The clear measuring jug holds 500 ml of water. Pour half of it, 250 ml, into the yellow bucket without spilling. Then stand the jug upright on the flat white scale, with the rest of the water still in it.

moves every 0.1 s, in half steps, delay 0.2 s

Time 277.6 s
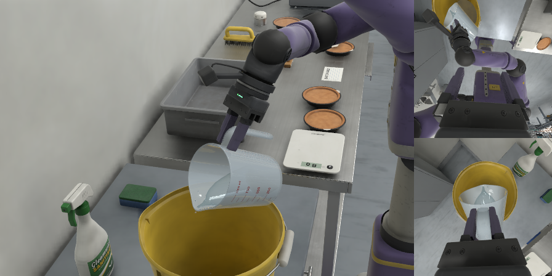C533 R502629444454584471446500584022e554601505 L522564473500600500529500596068e542543428

R504498501501500498500
hold
R504496501
R504496501
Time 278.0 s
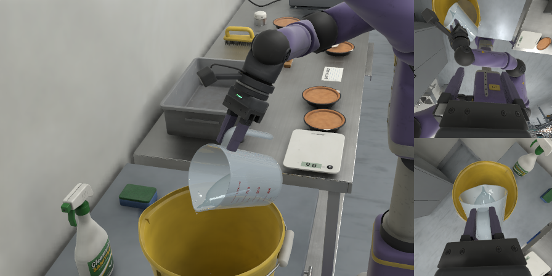C533 R502629444455584471446500584022e554601504 L522564473500600500529500596068e542543428

hold
hold
hold
hold
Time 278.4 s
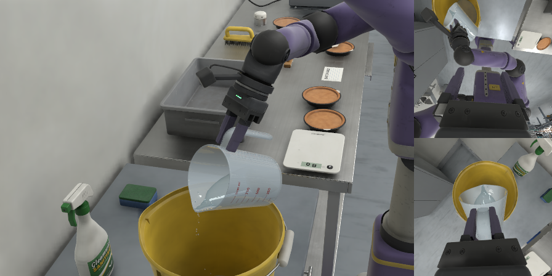C533 R502629444455584471446500584022e554601504 L522564473500600500529500596068e542543428

hold
hold
hold
hold
